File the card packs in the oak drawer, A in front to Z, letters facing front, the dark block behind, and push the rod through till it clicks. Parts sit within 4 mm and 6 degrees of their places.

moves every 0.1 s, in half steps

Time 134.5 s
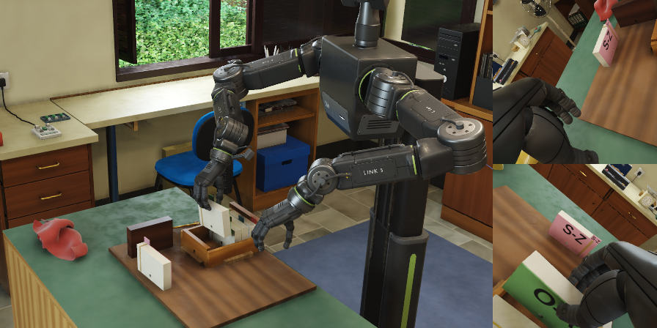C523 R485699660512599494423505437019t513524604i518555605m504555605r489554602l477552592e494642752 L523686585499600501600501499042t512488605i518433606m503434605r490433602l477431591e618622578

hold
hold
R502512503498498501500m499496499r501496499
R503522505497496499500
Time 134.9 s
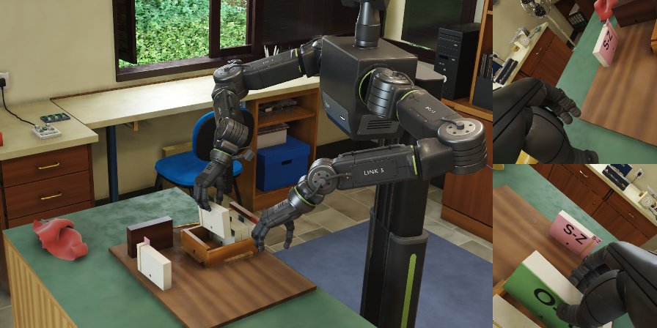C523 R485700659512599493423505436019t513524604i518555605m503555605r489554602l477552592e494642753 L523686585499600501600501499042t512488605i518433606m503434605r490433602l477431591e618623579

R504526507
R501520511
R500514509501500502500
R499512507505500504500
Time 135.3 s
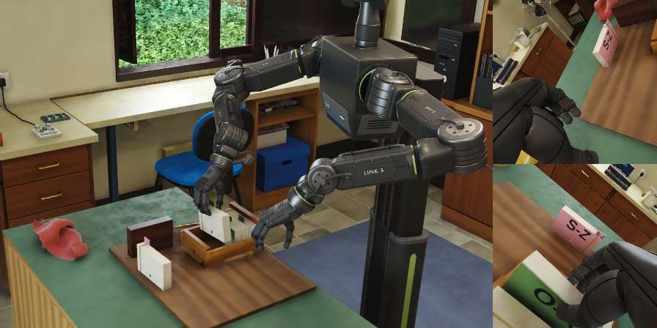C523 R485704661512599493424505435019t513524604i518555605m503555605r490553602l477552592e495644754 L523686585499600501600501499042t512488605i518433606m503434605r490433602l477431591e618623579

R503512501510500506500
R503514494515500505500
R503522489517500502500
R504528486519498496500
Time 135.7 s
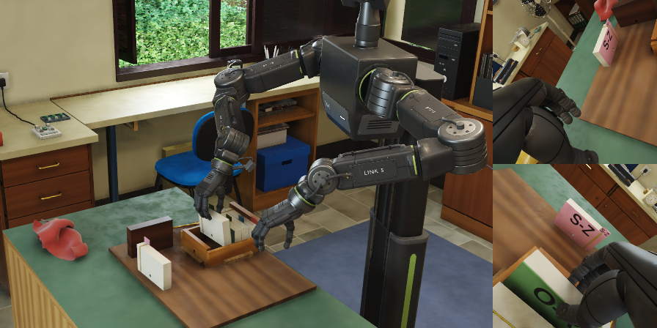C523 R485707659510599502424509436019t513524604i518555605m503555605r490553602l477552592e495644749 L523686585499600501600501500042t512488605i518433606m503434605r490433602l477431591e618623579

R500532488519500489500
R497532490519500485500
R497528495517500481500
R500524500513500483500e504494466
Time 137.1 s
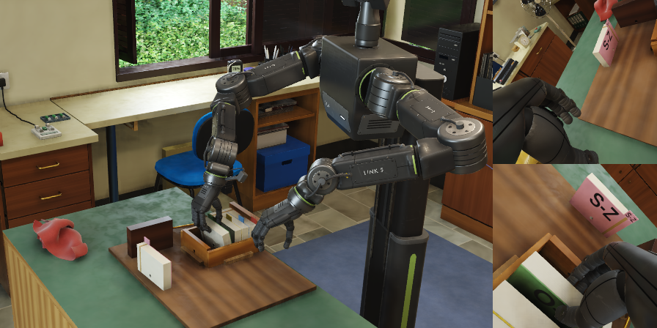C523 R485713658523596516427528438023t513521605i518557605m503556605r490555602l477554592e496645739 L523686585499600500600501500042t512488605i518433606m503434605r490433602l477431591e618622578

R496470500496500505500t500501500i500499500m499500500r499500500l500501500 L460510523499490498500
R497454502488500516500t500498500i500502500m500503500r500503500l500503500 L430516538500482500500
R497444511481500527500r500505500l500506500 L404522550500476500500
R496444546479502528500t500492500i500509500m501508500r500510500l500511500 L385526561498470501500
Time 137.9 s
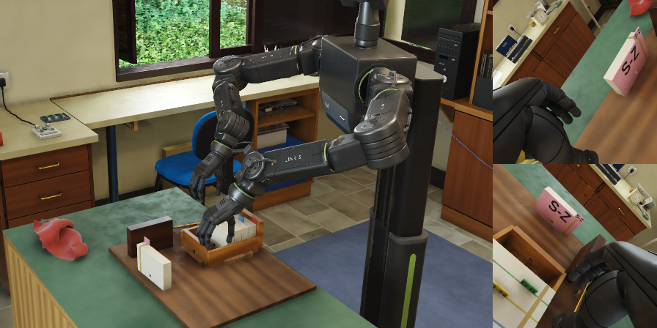C523 R482699678504600501422504438041t513512605i518566605m503567605r490567602l477568592e494638763 L488694602501600501596499529042t512488605i518433606m503434605r490433602l477431591e576620577

R489482658501506502500e532470650 L371528569498466501500
R489482658500506500500e546464649 L373528568498466501500
R490482660501508502500e560460645 L372526566499468503500
R488482661500508500500 L382526563498470504500
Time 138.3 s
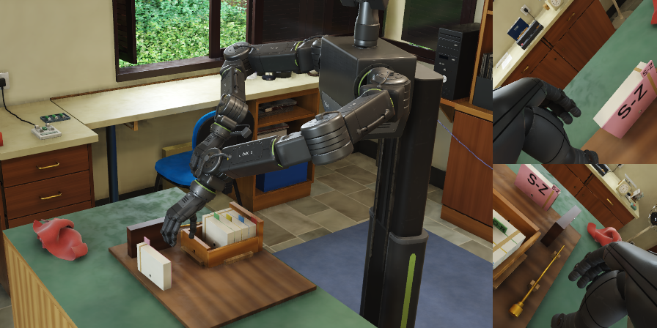C523 R479695705503600500419502441042t513512605i518566605m503567605r490567602l477568592e501633789 L465699613501600501588499548042t512488605i518433606m503434605r490433602l477431591e550624589

R490482660501508502500 L394524556499472503500
R489482658500506500500 L417518545499478503500
R489482658503506501500 L442512531499484503500
R489482658503508501500 L470508517
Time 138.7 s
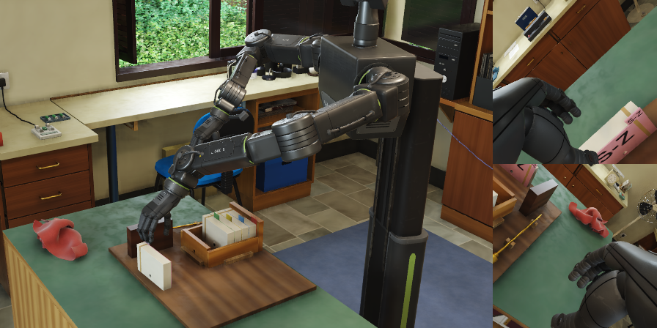C523 R477692733502600500417502444042t513512605i518566605m503567605r490567602l477568592e518627812 L451702621500600500581500558042t512488605i518433606m503434605r490433602l477431591e535630603

R490482656501508502500
R489482654501508502500
R489482651500506500500
R490482644501506502500
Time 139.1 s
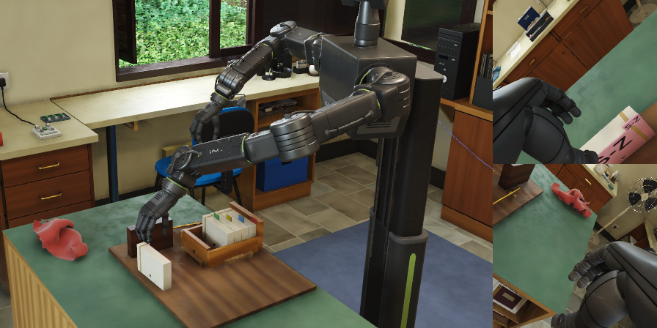C523 R475688760501600500415501448042t513512605i518566605m503567605r490567602l477568592e539621825 L450702622500600500581500559042t512488605i518433606m503434605r490433602l477431591e534630605

R490484632501506502500
R492488603501506502500
R496492574e542496508
R499496539e524502505 Le495490503
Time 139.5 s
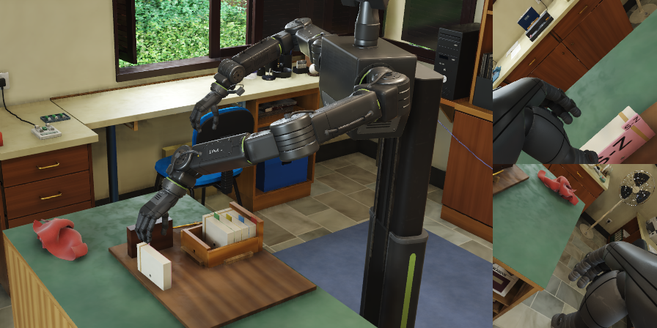C523 R473686778500600500413500451042t513512605i518566605m503567605r490567602l477568592e551619829 L450702622499600500581500559042t512488605i518433606m503434605r490433602l477431591e534631605

R500498516
hold
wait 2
L502500499
hold
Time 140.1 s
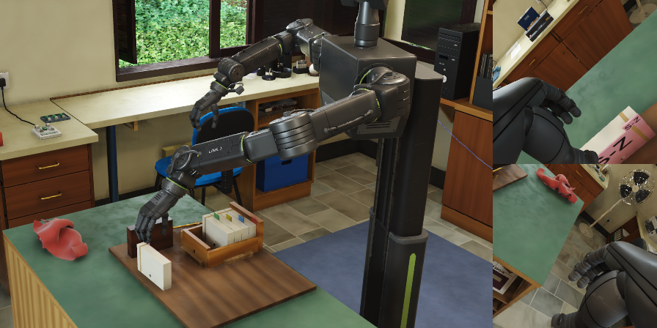C523 R473686779500600500413501451042t513512605i518566605m503567605r490567602l477568592e553619829 L450702622499600500581500559042t512488605i518433606m503434605r490433602l477431591e533629605

R504502495
R505502493
hold
R504500495
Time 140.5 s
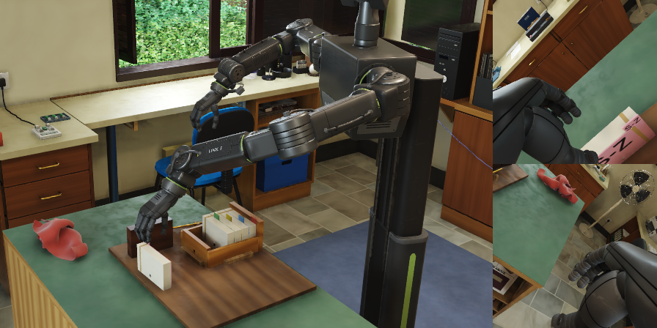C523 R473686778501600500413501451042t513512605i518566605m503567605r490567602l477568592e553619829 L450702622499600500581500559042t512488605i518433606m503434605r490433602l477431591e533629606

hold
hold
L503504498
L502520496
L504540495t500497500i500503500m500502501r500502500l500503500
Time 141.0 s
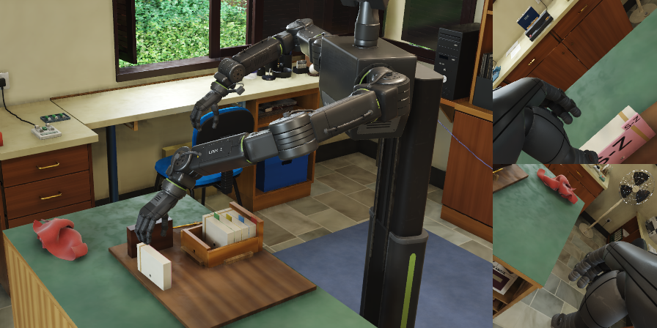C523 R473686778500600500413501451042t513512605i518566605m503567605r490567602l477568592e553619829 L450704621500600500581500559042t512488605i518433606m503434605r490433602l477431591e533630606

L504556495500498500500t501495499m500501500
L503560498t500498500m500502500l500503500
L503554498t500497500i500502500r500503500l500502500
L503546498t500492499i500505499m500503500
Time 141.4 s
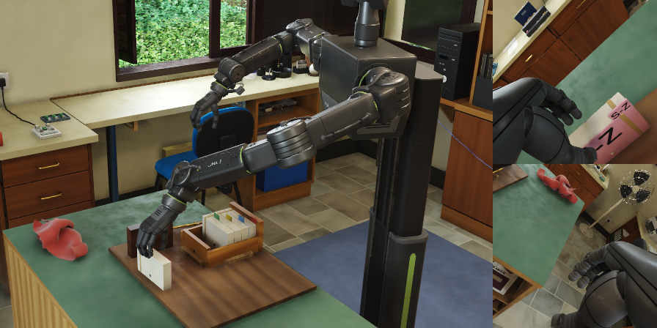C523 R473686778501600500413501451042t513512605i518566605m503567605r490567602l477568592e553619829 L450713621500600500580500559035t513484605i517437606m503436605r490436602l477435591e532636609

L503530498t500498500i500502500m500501500
Lt500501500m500502500
Lm500501500
Lt500498500i500503500m500502500r500503500l500504500
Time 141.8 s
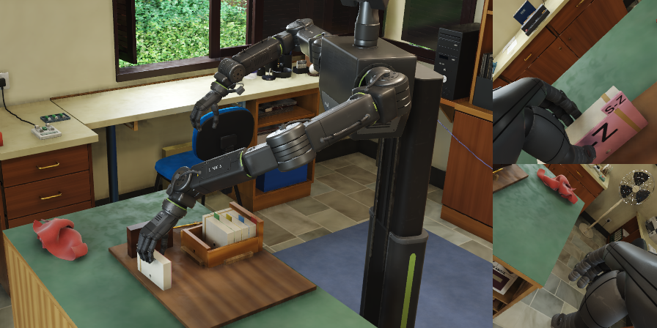C523 R473686778500600500413501451042t513512605i518566605m503567605r490567602l477568592e553619829 L450716621500600500580500560032t513483605i517439606m503438605r490437602l477435591e532638610

Lt500495500i500506500m500505500r500505500l500506500
Li500506500r500505500l500506500
Lt500495500i500506500m500505500r500505500l500505500
Lt500496500i500502500m500505500r500505500l500505500
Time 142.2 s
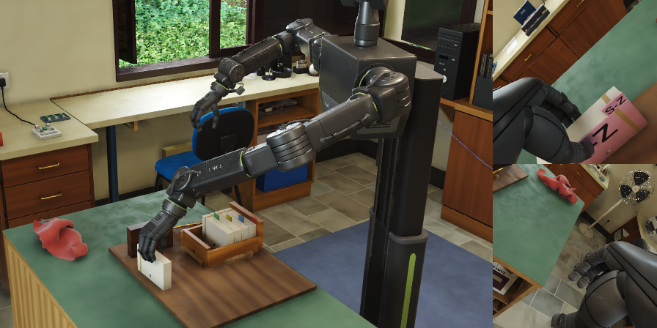C523 R473686778501600500413501451042t513512605i518566605m503567605r490567602l477568592e553619829 L450716621500600500580500560022t513478605i518444606m503444605r490444602l477443591e532638610

Lt500501500m500505500r500505500l500505500
Lt500499499i500504499m501500500r500506500l500505500
Lt501491497i500507498m500500499r500501500l500504500
Lt501482495i500509498m500501499r500501500
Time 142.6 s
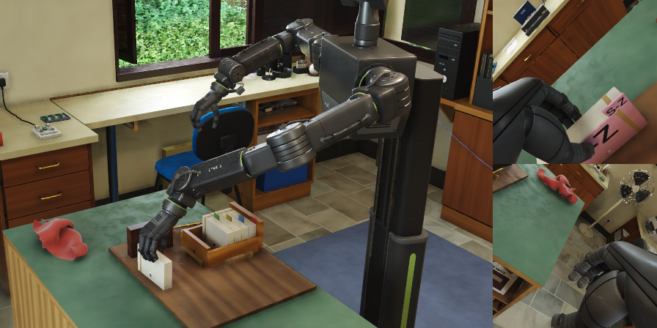C523 R473686778501600500413501451042t513512605i518566605m503567605r490567602l477568592e553619829 L450716621500600500580500560021t513478604i518446605m504445605r490447603l477449591e532638610

Lt502479494i500510497m500504499r500502499
Lm500504499
Li499512496
Lt501482494
hold
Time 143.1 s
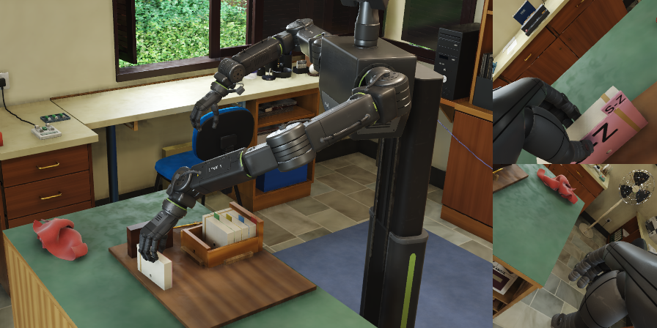C523 R473686778501600500413501451042t513512605i518566605m503567605r490567602l477568592e553619829 L450716621500600500580500559019t513477604i517445606m503445605r489446602l477449591e532638610

L502502496
L504500495
hold
hold
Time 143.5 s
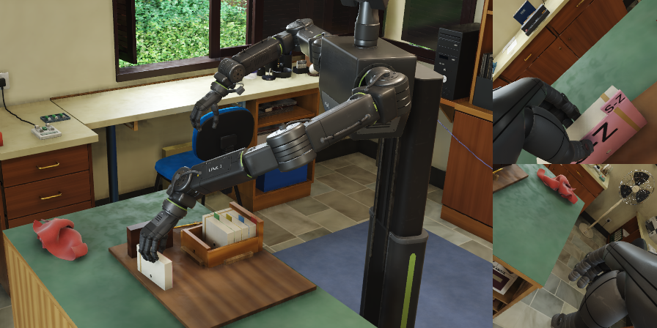C523 R473686778501600500413501451042t513512605i518566605m503567605r490567602l477568592e553619829 L450716621500600500580500559019t513477604i517445606m503445605r489446602l477449591e532638609

hold
L501476497
L502448499e502460483
L502406499e505438472
L505380501e509424467
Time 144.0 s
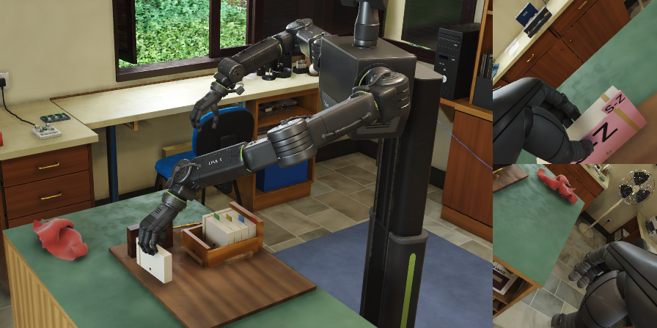C523 R473686778501600500413501451042t513512605i518566605m503567605r490567602l477568592e553619829 L450709621499600500580501560019t513477604i517445606m503445605r489446602l477449591e533633607

L517374513499502498500t500483495m500504498e510424469
L532390532498502497500
L556426562498502492500
L577460590497504490500e497454499
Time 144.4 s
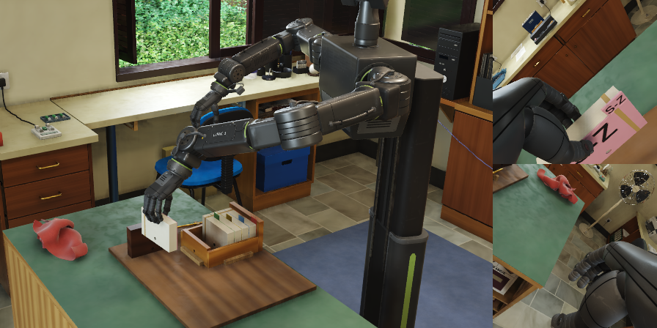C523 R473686778501600500413501451042t513512605i518566605m503567605r490567602l477568592e553619829 L454689625500600499581500559019t513477604i517445606m503446605r489447602l477449591e535622602

L593486610496506489500e484438521
L600498618493506488500e468416546
L603504616495504487500e460418564
L597510606495504487500e462428570
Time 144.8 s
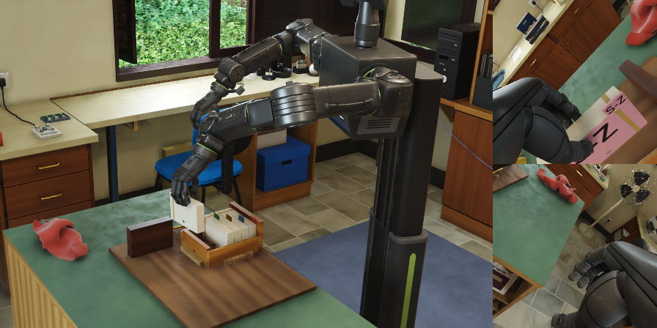C523 R473686778501600500413501451042t513512605i518566605m503567605r490567602l477568592e553619829 L471688645506600495583498556019t513477604i517445606m503446605r489447602l477449591e531611607

L571532577496502489500e464462566
L544554544e471494551
L521564516
L509558504
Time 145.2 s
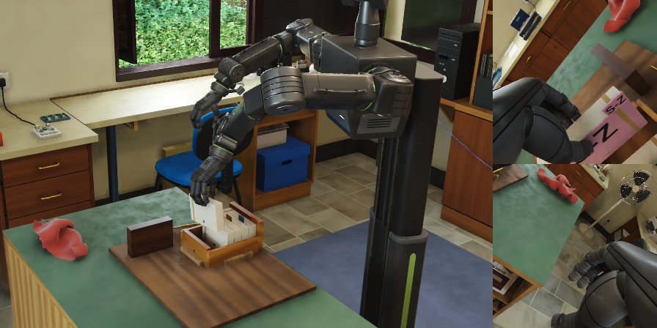C523 R473686778501600500413501451042t513512605i518566605m503567605r490567602l477568592e552619829 L480695656511599493583495556019t513477604i517445606m503446605r489447602l477449591e526608617

L504538500
hold
L504504500
hold
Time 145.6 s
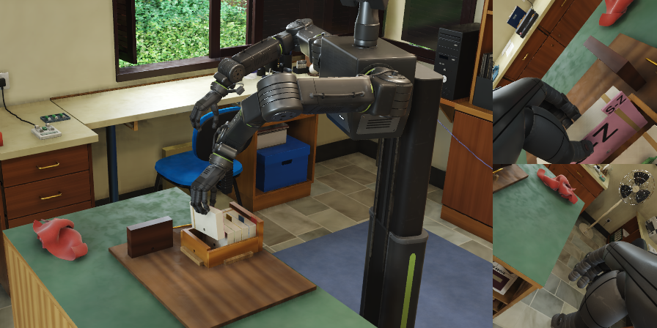C523 R473686778501600500413501451042t513512605i518566605m503567605r490567602l477568592e553619829 L480700656511599493583494556019t513477604i517445606m503446605r489447602l477449591e525611617

hold
L502512499502502499500
L503524501504504500500
L502528503t500482494i500510497r501504499
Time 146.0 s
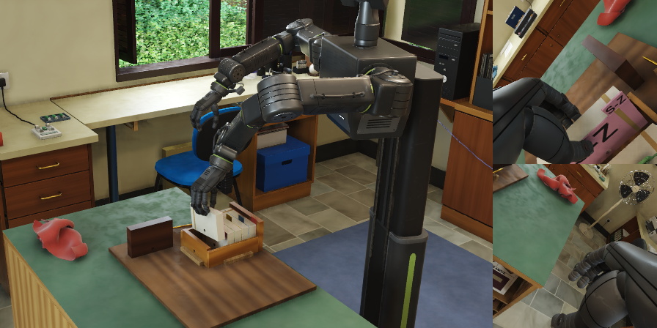C523 R473686778501600500413501451042t513512605i518566605m503567605r490567602l477568592e553619829 L480701656512599494584494555019t513477604i517445606m503446605r489447602l477449591e525613617

L501522506
L500514504503500501500
L501510502505500504500
L502512496510500506500
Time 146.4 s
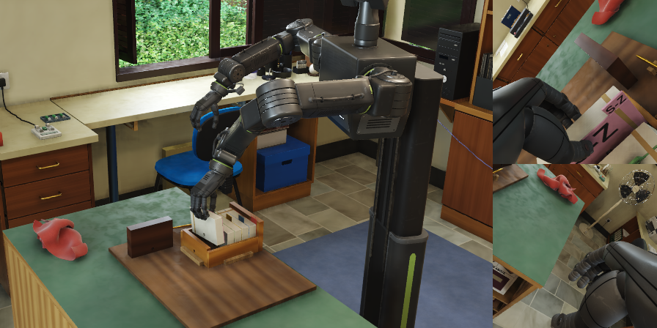C523 R473686778501600500413501451042t513512605i518566605m503567605r490567602l477568592e553619829 L480704657511599496584493554019t513477604i518445606m503446605r490447602l477449591e525615617

L507516492515500505500
L505524485518500503500
L504530484520500498500e525532458
L500532484520500491500
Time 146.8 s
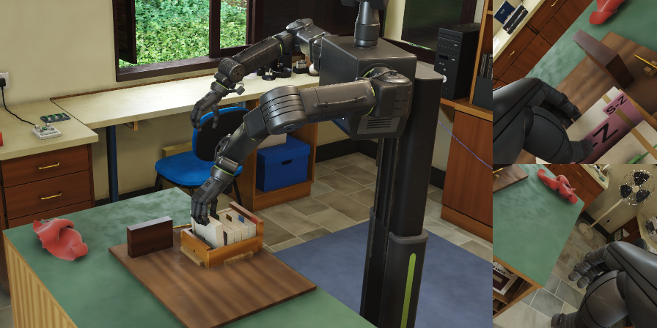C523 R473686778501600500413501451042t513512605i518566605m503567605r490567602l477568592e553619829 L480708655509599505584489553019t513477604i518445606m503446605r490447602l477449591e528618612

L497532486519500485500
L498528492517500481500
L502524496514500480500
L504518500
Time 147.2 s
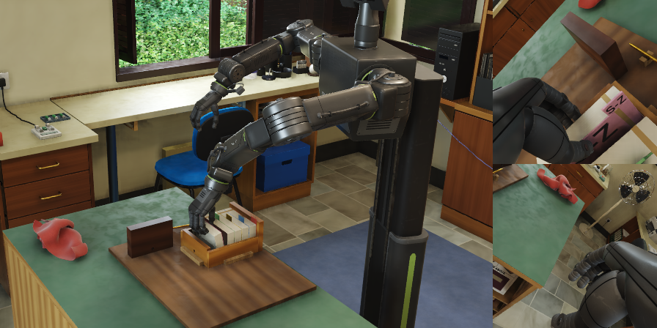C523 R473686778501600500413501451042t513512605i518566605m503567605r490567602l477568592e553620829 L480713654520597516582475551019t513477604i518445606m503446605r490447602l477449591e529623609

L504512500506500494500
hold
hold
hold
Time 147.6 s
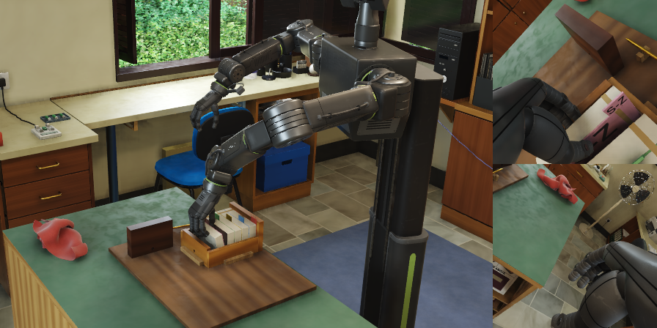C523 R473686778501600500413501451042t513512605i518566605m503567605r490567602l477568592e553620829 L480714654522596518582472551019t513477604i518445606m503446604r490447602l477449591e530624609

L502504499t500491498i500505499m500502500r500502499
L501504497t500499500i500500501m500500501r500500501
L500500496t500501500i500499500m500499500r500499500l500499500
L500494496t500499500i500500499m500500499
L497482495498500501500t500499499i500500499m500499499l500499500
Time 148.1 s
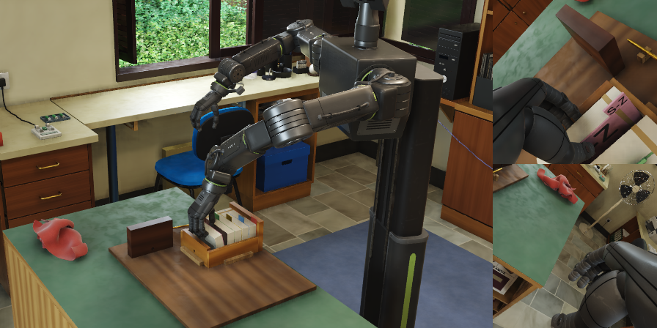C523 R473686778501600500413501451042t513512605i518566605m503567605r490567602l477568592e553620829 L480714654522596518581472551022t513479605i518444606m503445604r490446602l477448591e530624609

L498468497496500505500m500500499
L498450497488502519500t500505499i500494500m500495500r500494500l500494500
L495440499478508531500t500503500i500495500m500496501l500493500e498454501
L476448502476530530500t500508500i500492500m500491501r500490500l499487500
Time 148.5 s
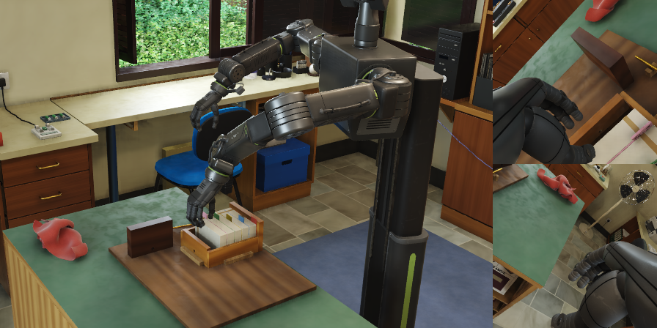C523 R473686778501600500413501451042t513512605i518566605m503567605r490567602l477568592e553620829 L478705653511599509585486550030t513482604i518439605m503440605r490440602l477442592e530619608

L455466505478556522500t500506501i500493500m500493501r500491500l500488500e498478504
L437486506484580512500i500495500m500494500e500494500
L427496505485592506500i500498500e502504496
L422500505487596505500t500501500e498506504
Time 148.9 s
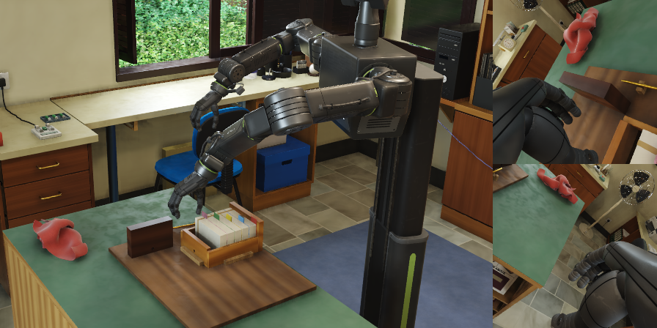C523 R473686778501600500413501451042t513512605i518566605m503567605r490567602l477568592e552619829 L467702654505600495600495507042t512488605i518433605m503433605r490433602l477432592e530617609

L424502504487598505500e496514509
L427500505491594508500e493520511
L431500505492590509500e489520518
L434500505494582510500
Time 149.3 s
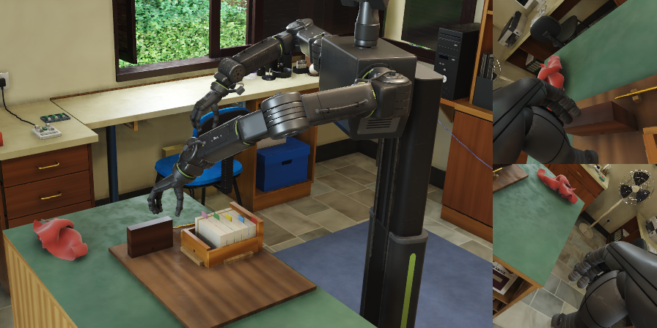C523 R473686778500600500413501451042t513512605i518566605m503567605r490567602l477568592e553619829 L454702655497599487588496453042t512488605i518433605m503433605r490433602l477431592e528620611

L437498503495576512500
L444496502498568513500
L458500499499554510500
L474502499499538507500
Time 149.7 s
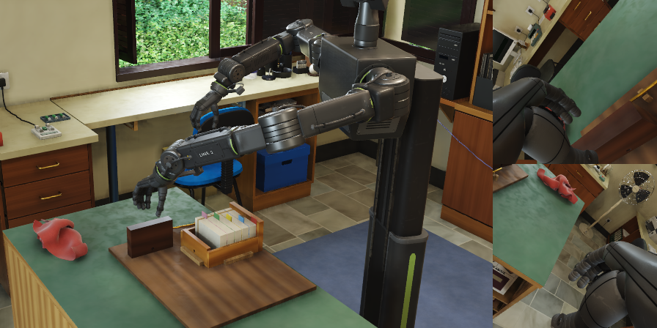C523 R473686778501600500413501451042t513512605i518566605m503567605r490567602l477568592e553620829 L444702656487598488564499423042t512488605i518433605m503433605r490433602l477431592e527630615

hold
hold
hold
L502500499501500502500
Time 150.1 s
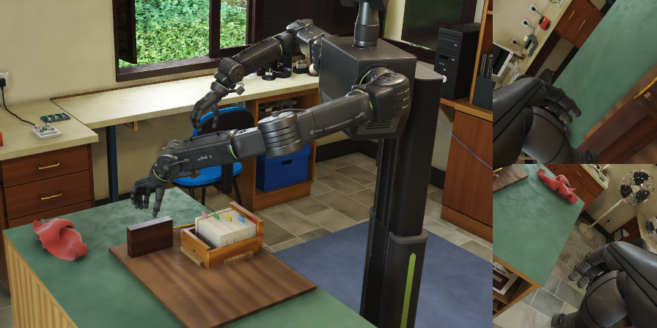C523 R473686778500600500413501451042t513512605i518566605m503567605r490567602l477568592e553620829 L443702656485598489560500420042t512488605i518433605m503433605r490433602l477431592e527633617

hold
hold
hold
L503516498t500499500i500501500m500501500r500501500
L503532498t500497500i500503500m500502500r500503500l500503500
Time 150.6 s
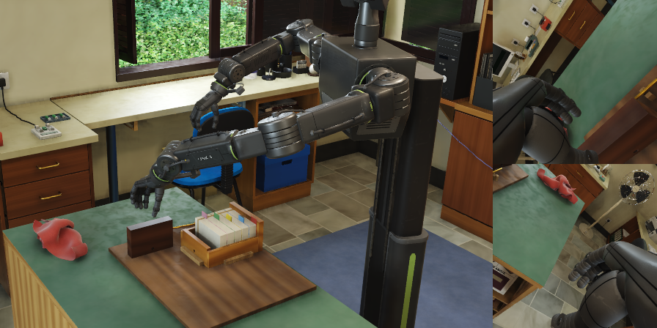C523 R473686778501600500413501451042t513512605i518566605m503567605r490567602l477568592e553620829 L443702656485598489559500420042t512488605i518433605m503433605r490433602l477431592e527634617

L503544498t500496500i500502500m500500501
L503548498t501491499i500504499m500502500r500504500l500504500
L504546500t500499500i500501500m500501500l500502500
L503538501t500495499i500504500m500503500
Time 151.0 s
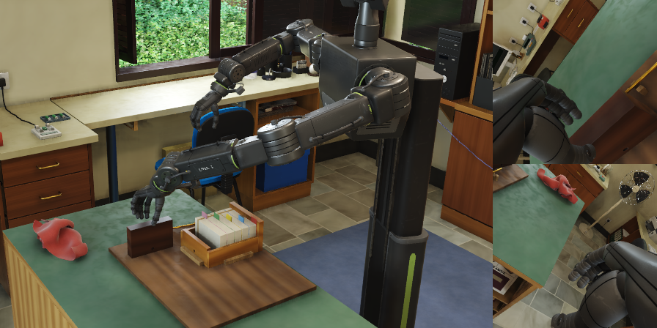C523 R473686778501600500413501451042t513512605i518566605m503567605r490567602l477568592e553620829 L443710656485598489559500420033t513482604i518437605m503435605r490437602l477436591e527640620

L502524499t500502500i500501500
L503512498m500502500
Li500499500
Lt500498500i500502500m500503500r500503500l500503500
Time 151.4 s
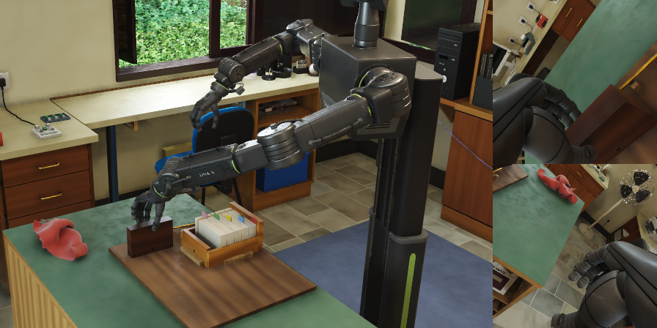C523 R473686778501600500413501451042t513512605i518566605m503567605r490567602l477568592e553620829 L443713656485598489560500420033t513483604i518438605m503437605r490438602l477436591e527642621

Lt500496500i500504500m500505500r500505500l500506500
Li500504500m500505500r500505500
Lt500496500i500504500m500505500r500505500l500505500
Lt500497500i500504500m500505500r500506500l500505500
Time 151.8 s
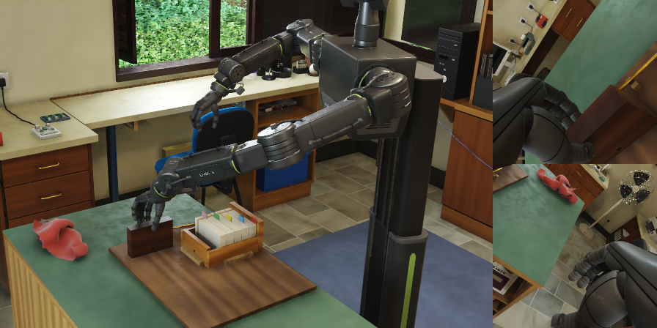C523 R473686778501600500413501451042t513512605i518566605m503567605r490567602l477568592e553620829 L443713656485598489559500420025t513480604i518443605m503443605r490443603l477442592e527642621

Lt500501500i500504500m500501500r500500499l500505500
Li500504500r500499499l500505500
Lt500495499i500501500m500502499r500501499
Lt501487498i500503499m500504499r500501500
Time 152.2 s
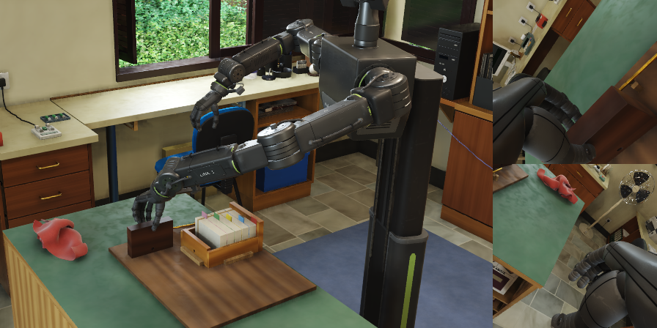C523 R473686778501600500413501451042t513512605i518566605m503567605r490567602l477568592e553620829 L443713656485598489559500420024t513481604i518445606m503444605r490443602l477448592e527642621

Lt501481495i500507497m501506498
Lt501481495i499509497r500502500
Li499510497m500507498r500503499l500501500
L502496499
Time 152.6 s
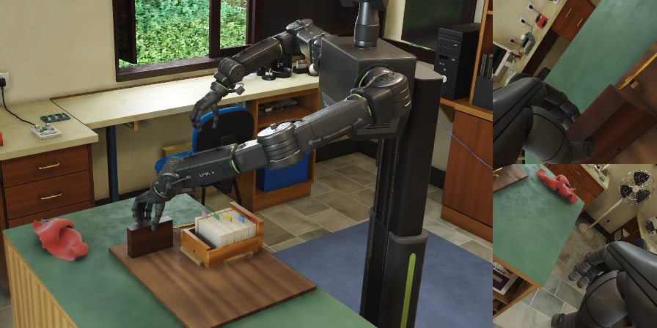C523 R473686778501600500413501451042t513512605i518566605m503567605r490567602l477568592e553620829 L443713656485598489559500420021t513478604i517445605m503444605r490444602l477449592e527642621

L502476499e496472493
L502446499
L503408498
L505380497500498500500
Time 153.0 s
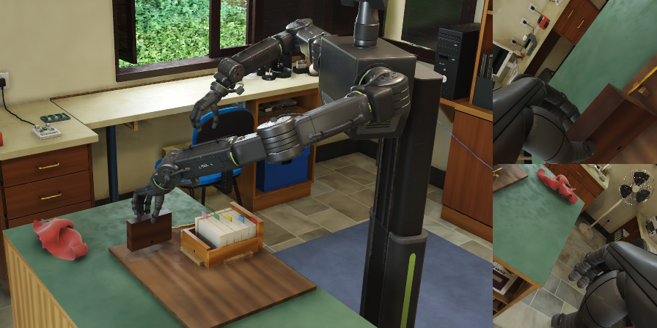C523 R473686778501600500413501451042t513512605i518566605m503567605r490567602l477568592e553619829 L443706656485598489560500420021t514478604i517445605m503445606r490445602l477449592e527636618

L512376498498488501500e502400462
L522390499498474501500e506386467
L536426498496454500500
L548460496496438500500e506394494
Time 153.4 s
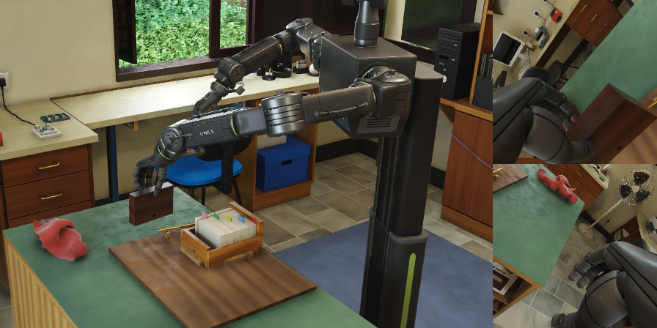C523 R473686778500600500413501451042t513512605i518566605m503567605r490567602l477568592e552619829 L445686656485598485570500428021t514478604i517445605m503445606r490445602l477449592e528617612

L559486494495424499500e508426498
L564496496496412500500
L564498496494406501500
L563500494492404502500
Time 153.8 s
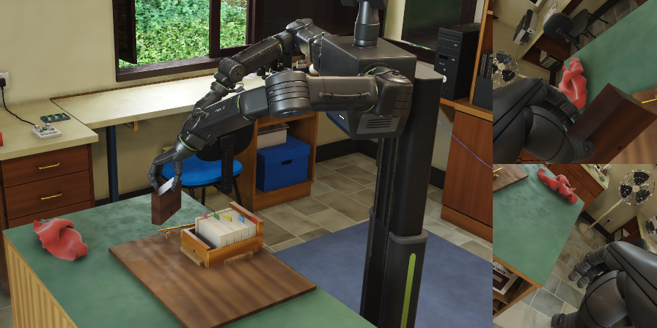C523 R473686778501600500413501451042t513512605i518566605m503567605r490567602l477568592e553619829 L456685655495597477595497470021t514478604i517445605m503445606r490445602l477449592e529608611

L565500493491402500500e482490533
L566502495492402498500t499482494r500501500e477482548
L566502495491404496500e473474561
L565504493492406493500e474468568
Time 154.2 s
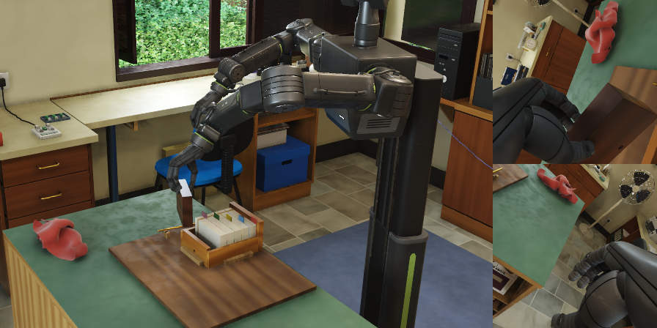C523 R473686778501600500413501451042t513512605i518566605m503567605r490567602l477568592e553619829 L467685654510596475596497527021t513478604i517445605m503445606r490444602l477449592e526605617

L553516493493422492500e476484562
L538536494494446494500e480506546
L524552498498470497500e483528530
L512556498e488532519
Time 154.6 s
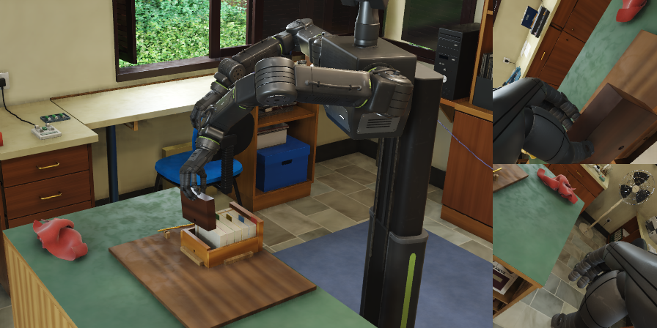C523 R473686778501600500413501451042t513512605i518566605m503567605r490567602l477568592e552619829 L474690653521595478580496560021t513478604i517445605m503445606r490444602l477449592e522605626

L506544499t499483495m501507497r500502499
hold
hold
L504500500500500500500
